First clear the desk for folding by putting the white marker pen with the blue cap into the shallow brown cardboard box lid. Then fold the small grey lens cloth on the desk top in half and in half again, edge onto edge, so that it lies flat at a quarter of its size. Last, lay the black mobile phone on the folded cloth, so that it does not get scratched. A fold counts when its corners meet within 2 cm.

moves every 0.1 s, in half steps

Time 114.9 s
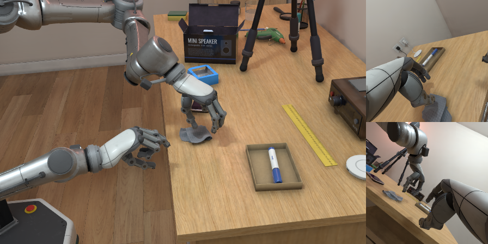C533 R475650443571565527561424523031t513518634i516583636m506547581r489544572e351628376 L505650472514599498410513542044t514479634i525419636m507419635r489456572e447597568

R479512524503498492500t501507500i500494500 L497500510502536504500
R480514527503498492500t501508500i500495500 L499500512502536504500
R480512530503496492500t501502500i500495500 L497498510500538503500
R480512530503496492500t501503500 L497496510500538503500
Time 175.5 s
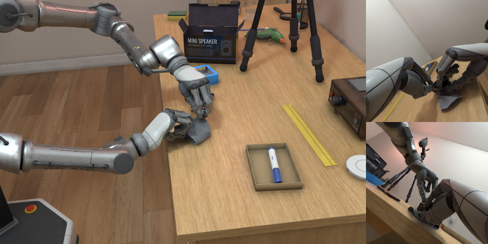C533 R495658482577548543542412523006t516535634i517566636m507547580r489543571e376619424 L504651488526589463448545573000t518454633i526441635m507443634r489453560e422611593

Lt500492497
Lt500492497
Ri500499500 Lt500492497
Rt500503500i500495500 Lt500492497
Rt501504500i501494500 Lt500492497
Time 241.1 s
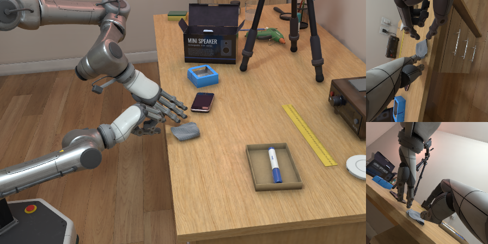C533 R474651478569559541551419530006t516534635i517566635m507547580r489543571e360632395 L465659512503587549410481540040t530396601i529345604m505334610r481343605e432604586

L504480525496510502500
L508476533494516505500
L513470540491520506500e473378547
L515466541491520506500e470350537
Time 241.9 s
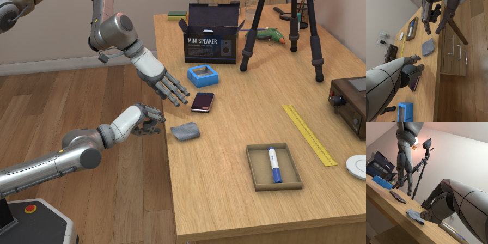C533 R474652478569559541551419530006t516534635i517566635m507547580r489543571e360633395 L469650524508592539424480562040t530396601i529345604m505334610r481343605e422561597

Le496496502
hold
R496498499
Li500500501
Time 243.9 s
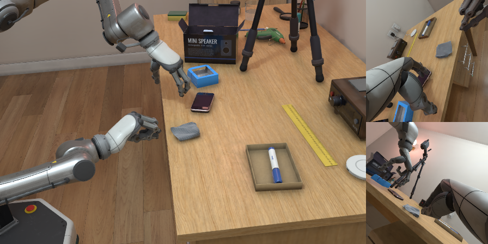C533 R471654469571557542549418529000t517544635i518558636m507547580r489543571e356632388 L482646526502598520415491551086t510500634i526398636m507398635r489457571e416571604

R491512461502500497500t501510497i501490497m500500498r500500498 L554486508473478500500t500495500i500503500m500503500r500500499
R496516462501500496500t501511496i501489496m500500496r500500497 L558492509476478499500t500501500i499500500m500499500r500500501
R498518466501500496500t501514495i502486495r500500497 L563498509480476500500t500501500i500499500m500499500
R500516473502500497500t501513495i502487495m500500497r500500497 L564508508490474497500i500499500m500499500
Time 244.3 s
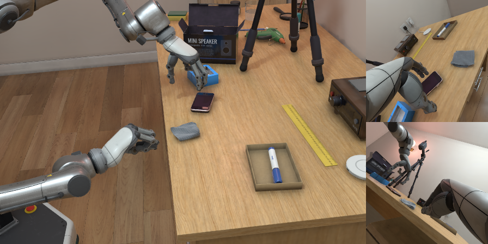C533 R471657461572555542547416528000t518546635i518557636m507547577r489543569e354631384 L495645527499600501407498537082t511498634i525400635m507399635r489457571e416577604

R501512478t501513495m500500497r500500497 L564514505497476498500
R500510483t501513495m500500497r500500497 L549512504501480498500
R498508486501500498500t501514495i502486495m500500497r500500497 L530508503501486498500
R498502493t502515494i503485494m500500497r500501497 L512504501
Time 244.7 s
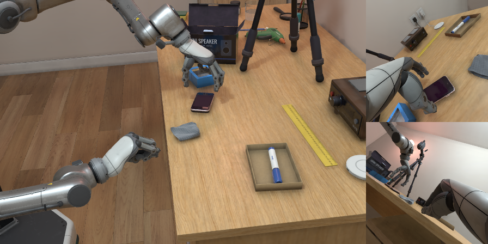C533 R471660457573553543546415527000t518546635i518557636m507547573r489543565e354631383 L506649528499600500403499523083t511498634i526399635m507399635r489457572e423580599

Rt502515494m500500497r500501497
Rt501514495i502486495m500500497 L497498500
Rt502515494i502485494m500501497r500501498
Rt501515495 L497500500i500501500m500502500
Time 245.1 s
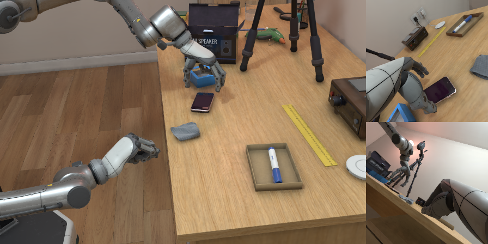C533 R471660457573553543546415527000t518546634i518557636m507547569r489545562e354631383 L507649528499600500403499523083t511498634i526399635m507399635r489457572e423581599

Rt501514495i502486495r500501499 L497512500m500501500
Rt502515495i502485494r499501499 L499526502t500494500i500503500m500504500r500500499
Rt501513495i501488495 L499540502t500500499i500501500m500501500
Rt501511496i502489496m500500501r500501500 L497548500t499500500m500501500
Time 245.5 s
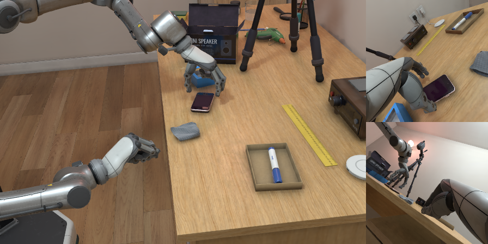C533 R471660457573553543546415527000t518545635i518556636m507548568r489546560e354631383 L507655528499600500403499523077t511495634i526401635m507402635r489457571e423586599

Rt501513495i502488495r500500501 L497540500t500492500i500506500m500506499r500500499e502536494
Rt502515494i503485494 L497528500t500499500i500501500m500501500r500500501
Rt502515494m500500499 L496514499r500500501
Rt502515494r500500499
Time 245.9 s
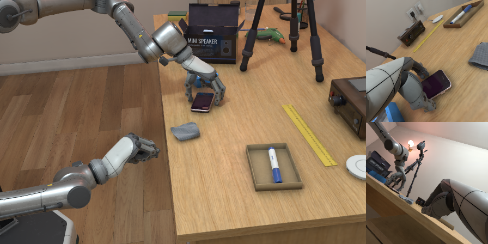C533 R471660457573553543546415527000t518546634i519557636m507548569r489546561e354631383 L507662528499600500403499523074t511494634i526403636m507404635r489457571e423592598

Rt502515495
Rt501515495r500501499 Lt500498500i500501500m500502500
Rt501515495m500501500 Lt501494500i500505500m500506500
Rt501515494 Lt501491500i500509500m500509500
Rt501514495i501486495 Lt502489500i500511500m500511500
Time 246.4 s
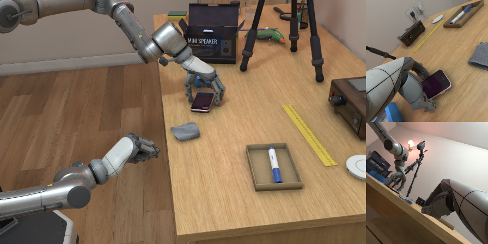C533 R471660457573553543546415527000t518546635i519557636m507549568r489547560e354631383 L507662528499600500403499523066t512490634i526407635m507408635r489457572e423592598

Rt501514495 Lt502489500i500511500m500511500
Rt501513495 Lt500500501i500511500m500506500
Rt501511496i501488496m500499501r500499501 Lt500494500i500502500m500503500r500500499
Rt501510496i502489496 Lt501483498i499504499m500505498r500500497
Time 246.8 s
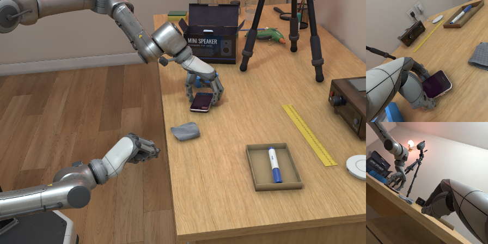C533 R471660457573553543546415527000t518546635i518557636m507549568r489547560e354631383 L507662528499600500403499523057t512489634i526416636m507415636r489457571e423592598

Rt501509497i502490497m500499502r500499502 Lt502472496i499505499m500507498
Rt501507498i501494498m500500503r500499502 Lt502475496i499508499m500509498r500500497
Rt500502499i499500500m500499506r500498505 Lt502476495i499513498m499513497r500500497
Rm500499507r500498506 Lt502477496m499514497r500500497
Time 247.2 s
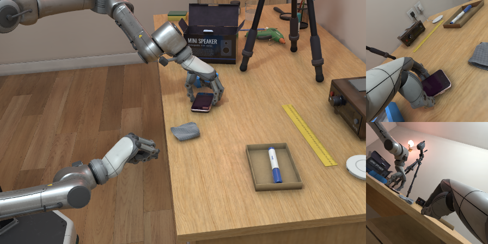C533 R471660457573553543546415527000t517543635i518555635m507548572r489545563e354631383 L507662528499600500403499523055t513484634i526413635m507413635r489457568e423592598

Rm500499506r500499506 L497498500t501477496r500500497
Rt502516495i503487495m500500501r500500502 Lt501476496r500499497
Rt502518494i503484494m500500497r500501497 Lt502476496r500499497
Rt502517494i502485494r500500497 Lt501476496r500499497
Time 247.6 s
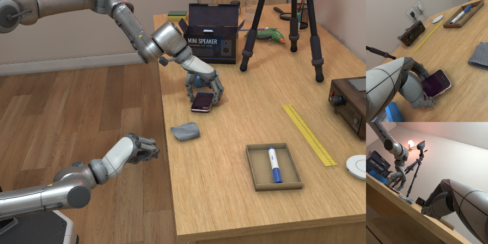C533 R471660457573553543546415527000t518545635i520556636m507547576r489544567e354631383 L507662528499600500403499523054t513485634i526414635m507414635r489456564e423592598

Rt502514495i501487495m500500497r500500497 Lt501476496r500499497
Rt501512496i501488496m500500497r500501497 Lt501476496i499512499
Rt501513496i502487496m500500497 L497492500t501476496r500499499
Rt501513496m500501497r500501498 L497476500t501476496m500513497r500498499
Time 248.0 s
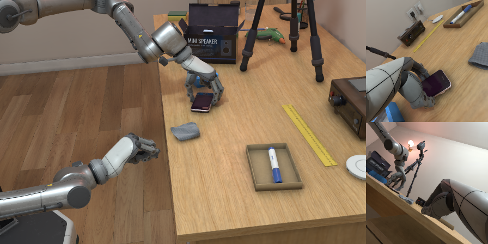C533 R471660457573553543546415527000t518545635i518556636m507547572r489545563e354631383 L507661528499600500403499523054t513485634i526414635m507414635r489455561e423591598

Rt501511497i502490497 L495456496t501476495
Rt500502499i500500501m500500503r500499502 L491436486498498499500t501476495
Rm500499506r500499505 L484436468500490497500t501476495
Rt501508497i501494498m500499506r500499505 L473458442498478496500t501476496
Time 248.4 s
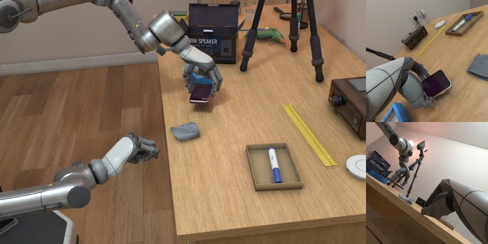C533 R471660457573553543546415527000t517543635i518556636m507547573r489544565e354631383 L505651525500600500402500519054t513485634i526414636m507414635r489453560e424585598

Rt502513496i502489496m500500502r500500502 L465484424498470496500t501476496
R498498499t501512497i501490497m500501498r500500498 L460502413498468496500t501476496
Rt500503499i499500500m500500499r500500499 L458508406496466495500t501476496
Rm500500502r500499502 L457508403498466493500t501476496
